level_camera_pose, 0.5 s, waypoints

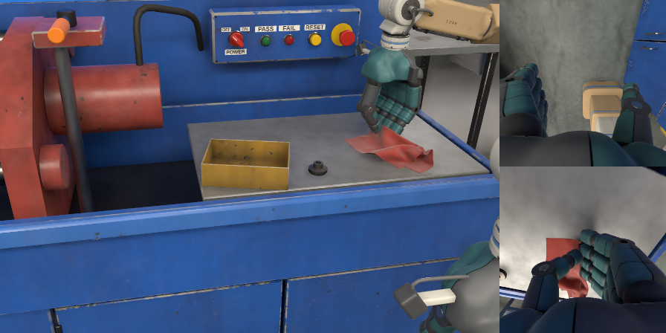R 314 451 1097, -2 100 3, 89 0 46, 0, tips 0 -14 180, 43 6 184, 14 6 184, -14 6 184, -43 6 184. L 243 448 350, 0 100 0, -20 0 98, 156, tips 0 97 180, 43 -93 183, 14 -93 183, -14 -93 183, -43 -93 183. Camera 495, 0 46 89, 100 -1 0
R578613524498600503589500546000t500500500i500500500m500500500r500500500l500500500 L561612337500600500480500598156t500500500i500500500m500500500r500500500l500500500

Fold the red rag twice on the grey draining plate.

R578599521470595508584523549000t500520491i500491496m500491496r500491496l500491496
